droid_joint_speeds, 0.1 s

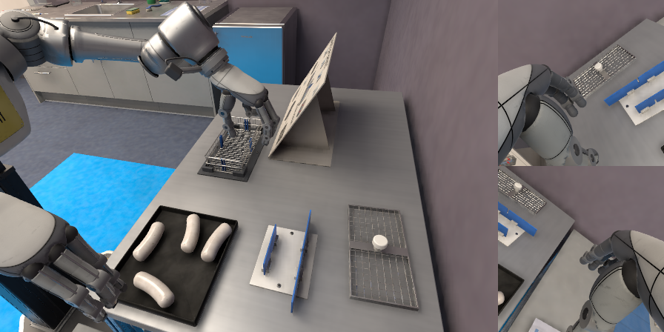R joints 60 64 -35 115 -118 92 -126, 584 -220 258, 0 0 -100, 100 0 0, 104, tips 9 -10 133, 25 112 135, 7 113 135, -11 113 131. L joints 60 46 -44 112 46 -95 63, 691 169 230, -1 0 -100, -100 0 1, 58, tips 13 -15 134, 25 -92 136, 6 -86 135, -10 -44 72. Torso joints 748. Base. Camera 873 -338 583, -27 73 -63, 95 29 -7

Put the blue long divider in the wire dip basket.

[0.00, 0.00, 0.00, 0.01, 0.00, 0.00, 0.00, 0.00, 0.000, 0.000, 0.000, 0.000, 0.000, 0.000, 0.000, 0.000, 0.000, 0.000, 0.000, 0.000, 0.17, -0.37, -0.20, -0.45, -0.18, 0.11, 0.00, 0.61, 0.000, -0.025, 0.000, 0.000, 0.036, -0.001, 0.000, 0.000, 0.000, 0.000, 0.000, 0.000, 0.000, 0.000, 0.000, 0.00]
